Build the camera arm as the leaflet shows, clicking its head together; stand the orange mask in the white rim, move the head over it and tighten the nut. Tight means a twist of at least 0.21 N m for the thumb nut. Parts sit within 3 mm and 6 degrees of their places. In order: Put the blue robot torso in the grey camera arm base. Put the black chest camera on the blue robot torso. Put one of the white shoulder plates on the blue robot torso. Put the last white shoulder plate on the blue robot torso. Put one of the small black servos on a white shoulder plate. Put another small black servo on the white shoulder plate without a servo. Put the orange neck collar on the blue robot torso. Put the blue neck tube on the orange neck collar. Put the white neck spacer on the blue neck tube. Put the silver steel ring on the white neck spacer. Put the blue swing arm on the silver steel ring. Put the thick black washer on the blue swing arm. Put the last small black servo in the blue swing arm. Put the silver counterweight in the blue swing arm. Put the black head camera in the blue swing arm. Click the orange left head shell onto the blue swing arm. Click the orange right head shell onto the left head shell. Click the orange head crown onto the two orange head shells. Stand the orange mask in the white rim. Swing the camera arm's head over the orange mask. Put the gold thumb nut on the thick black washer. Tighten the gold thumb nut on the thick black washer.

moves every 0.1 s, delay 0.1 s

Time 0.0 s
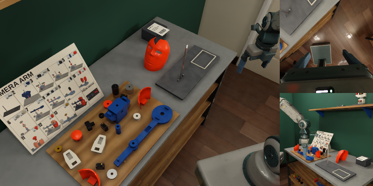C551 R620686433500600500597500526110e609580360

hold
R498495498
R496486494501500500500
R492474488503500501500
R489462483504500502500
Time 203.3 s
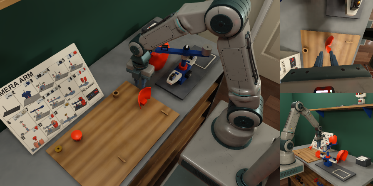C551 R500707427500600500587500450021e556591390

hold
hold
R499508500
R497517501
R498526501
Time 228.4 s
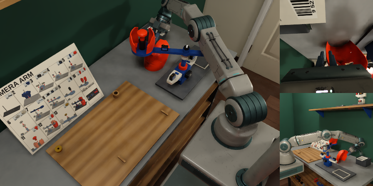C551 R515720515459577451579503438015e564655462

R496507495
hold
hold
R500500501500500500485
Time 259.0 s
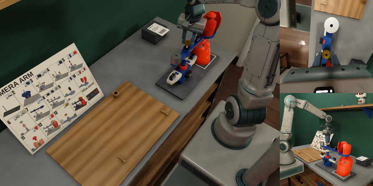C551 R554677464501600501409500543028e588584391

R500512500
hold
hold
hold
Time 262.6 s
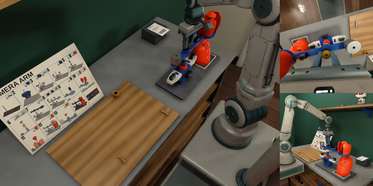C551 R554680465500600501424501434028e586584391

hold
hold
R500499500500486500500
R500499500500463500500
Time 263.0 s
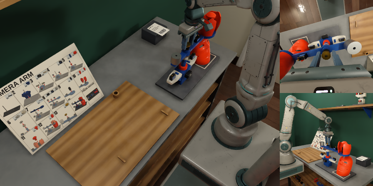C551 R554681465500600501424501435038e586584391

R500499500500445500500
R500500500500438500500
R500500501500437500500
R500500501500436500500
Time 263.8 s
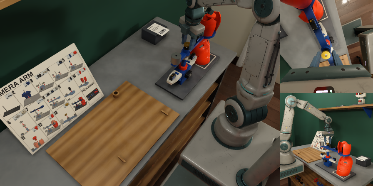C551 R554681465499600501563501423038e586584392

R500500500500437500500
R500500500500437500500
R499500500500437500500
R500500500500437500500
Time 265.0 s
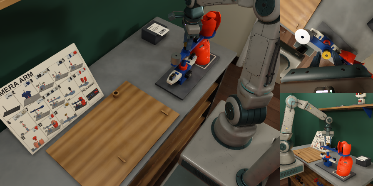C551 R554681465501600499480501598038e588585394

R500500499500437500500
R500500500500437500500
R501500501500437500500
R500500500500436500500
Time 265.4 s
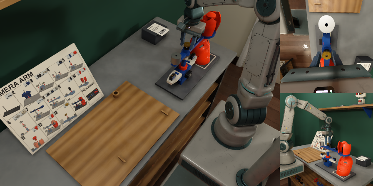C551 R554681465501600500412501547038e588585393

R500500500500450500500
R500500500500474500500
R500500500500492500462
hold
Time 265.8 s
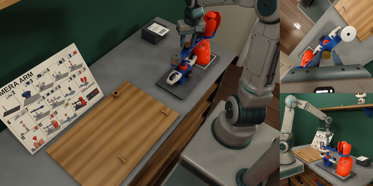C551 R554681465501600501402501482038e589585393

hold
hold
R500500500500513500500
R500500500500535500500
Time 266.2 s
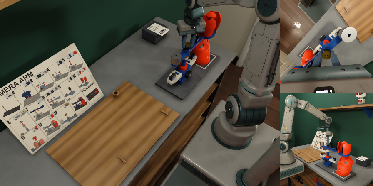C551 R554681465501600501402501480028e589585393

R500500500500552500500
R500500500500558500500
R500500500500559500500
R500500500500559500500
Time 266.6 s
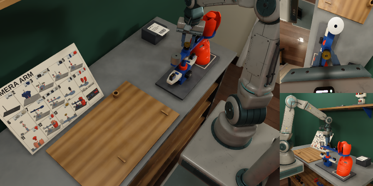C551 R554681465501600500408501540028e588585393

R501500500500559500500
R501500500500559500500
R501500500500559500500
R501500500500559500500
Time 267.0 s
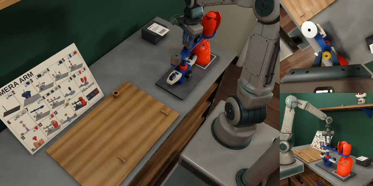C551 R554681465501600500468500595028e587585393

R501500499500559500500
R501500499500559500500
R501500499500559500500
R501500499500559500500
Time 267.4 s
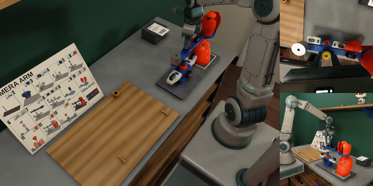C551 R554681465500600500548500588028e587585393

R501500498500559500500
R501500498499559500500
R501500498499559500500
R501500498499560500500
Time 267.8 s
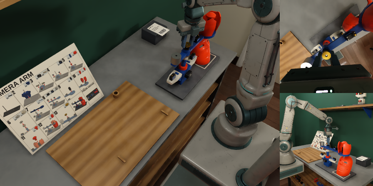C551 R554681465500600500597500524028e586585393

R501500498500560500500
R500500498500559500500e503499499
R500500498500559501500
R500500498500559501500
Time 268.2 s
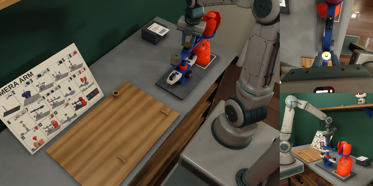C551 R554681465500600501583501445028e586584392

R500500498500559501500
R499500498500559501500
R499500498500559500500
R499500498500559500500
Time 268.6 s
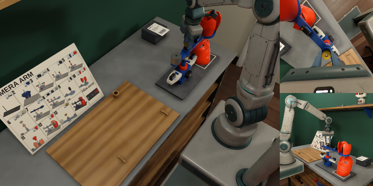C551 R555681465500600501515501401028e586584392

R499500499500559501500
R499500499500559501500
R499500499500546500500
R499500499500524500500
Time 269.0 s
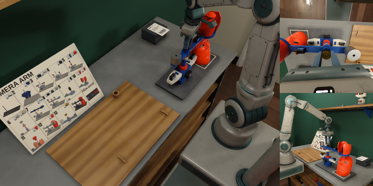C551 R554681465500600502438501422028e586584391

hold
R499500500500501500500
hold
hold
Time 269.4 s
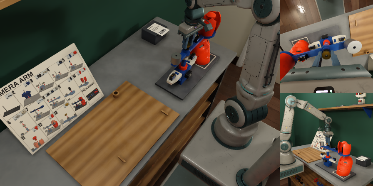C551 R554681465501600501422501437028e586584391

R499500500500500500514
R499500500500500500510
hold
hold
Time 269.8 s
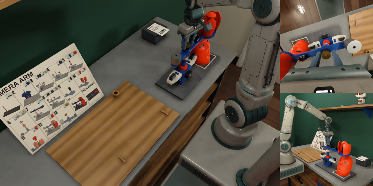C551 R554681465501600501422501437038e586584391

R501500500500495500500
R501500500500475500500
R500500500500453500500
R500500500500440500500
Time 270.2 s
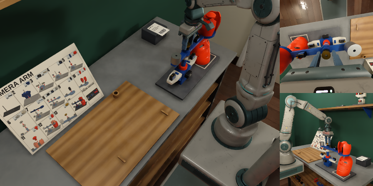C551 R554681465500600501438501422038e586584391

R500500500500437500500
R500500500500437500500
R500500500500437500500
R500500501500437500500
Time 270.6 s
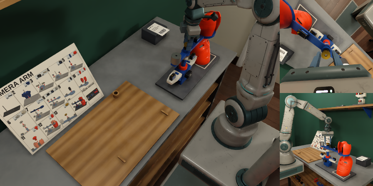C551 R554681465500600501520501402038e586584391

R500500500500436500500
R500500500500436500500
R500500500500437500500
R500500500500437500500
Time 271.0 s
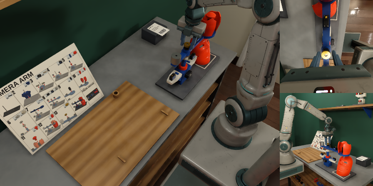C551 R554681465499600501589501454038e586584392

R500500500500437500500
R500500500500437499500
R500500500500437499500
R499500500500437500500
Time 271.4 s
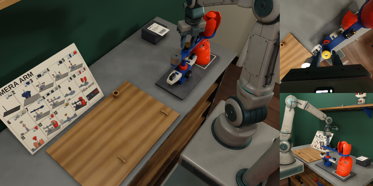C551 R554681465500600500592500540038e587584393

R500500500500437500500
R500500500500437500500
R500500500500436500500e504500502
R500500500500437500500
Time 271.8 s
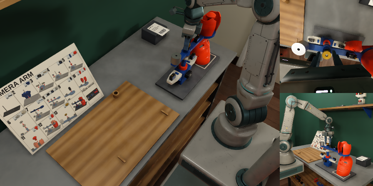C551 R554681465501600499528500596038e587585393

R501500500500437500500
R500500499500437500500
R500500500501437500500
R500500500501437500500
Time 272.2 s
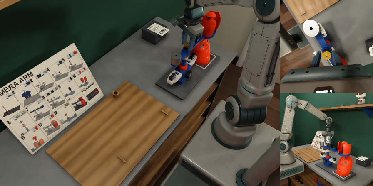C551 R554681465501600500443501582038e588585394

R500500500500436500500
R500500500500436500500
R500500500500441500500
R500499500500462500500
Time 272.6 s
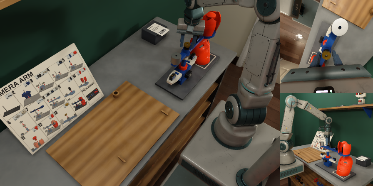C551 R554681465501600501400501508038e588584393

R500499500500484500462
hold
hold
hold
R500500500500505500500
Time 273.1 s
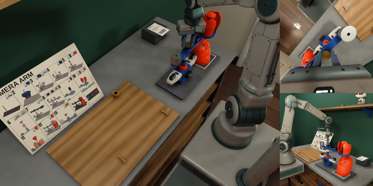C551 R554681465501600501401501484028e589584393

R500500500500525500500
R500501500500547500500
R500501500500560500500
R500501500500563500500
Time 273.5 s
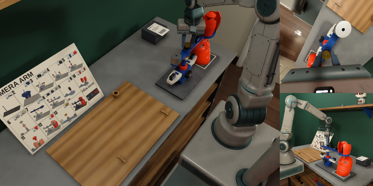C551 R554681465501600501401501516028e588584393

R500501500500563500500
R500501500500563500500
R501501500500563500500
R501501500500563500500
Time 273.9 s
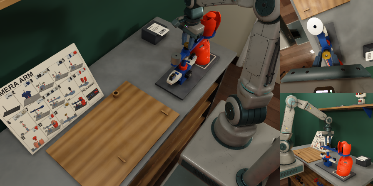C551 R554681465501600500450501586028e587585393

R501501500500564500500
R501501499500564500500
R501501499500563500500
R501501499500563500500
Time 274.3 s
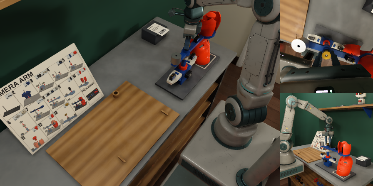C551 R554681465501600500535500593028e587585393

R501501499500563500500
R501501498500563500500
R501501498500563500500
R501501498500563500500
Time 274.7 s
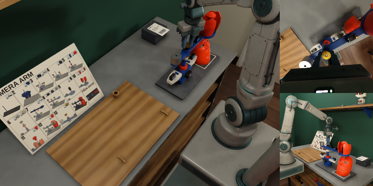C551 R554681465500600500595500532028e586585393

R501501498499563500500
R501501498499564501500e503500500
R500501498500564500500
R500501498500563500500
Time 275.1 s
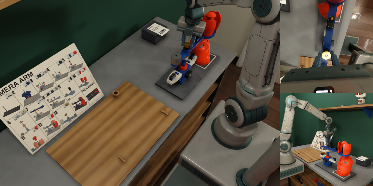C551 R554681465499600501585501447028e586584392

R500501498500563500500
R500501498500563501500
R500501498500563501500
R499501499500563500500
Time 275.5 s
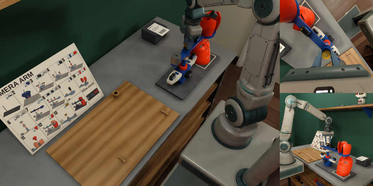C551 R554681465500600501512501401028e586584392

R499501499500563500500
R499501499500559500500
R499501499500539500500
hold
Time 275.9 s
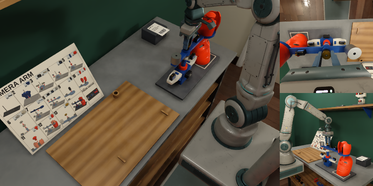C551 R554681465501600501432501426028e586584392

R500500499500503500500
hold
hold
R500500499500499500515
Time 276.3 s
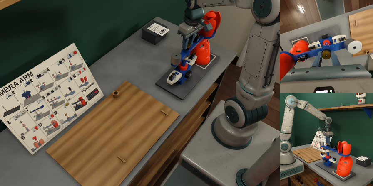C551 R554681465501600501422501437028e586584391

R499500499500499500510
hold
hold
R500500501500487500500
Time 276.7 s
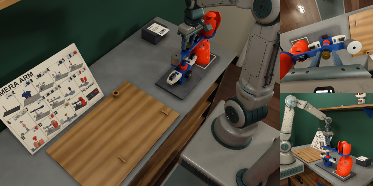C551 R554681464501600501423501437038e585584391

R501500501500463500500
R501500500500445500500
R500500500500438500500
R500500500500437500500
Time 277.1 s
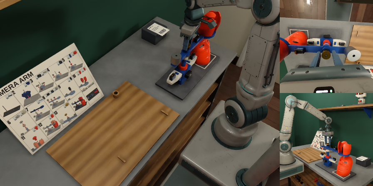C551 R554681465500600501456501410038e586584391

R500500501500437500500
R500500500500437500500
R500500500500437500500
R500500500500436500500
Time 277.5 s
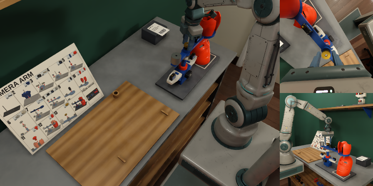C551 R554681465499600501542501409038e586584392

R500500500500436500500
R500500500500437500500
R500500500500437500500
R500500500500437500500
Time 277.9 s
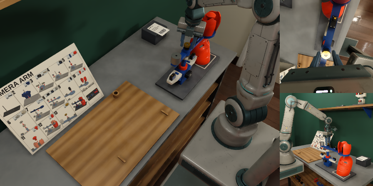C551 R554681465499600500597501475038e586584392

R500500500500437499500
R500500500500437499500
R499500500500437500500
R500500500500437500500e504500503
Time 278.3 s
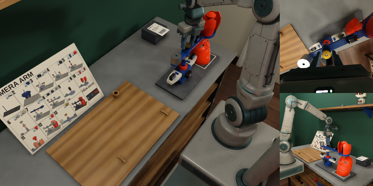C551 R554681465500600500581500559038e587585393

R500500500500436500500
R501500500500437500500
R500500500500437500500
R500500500501437500500
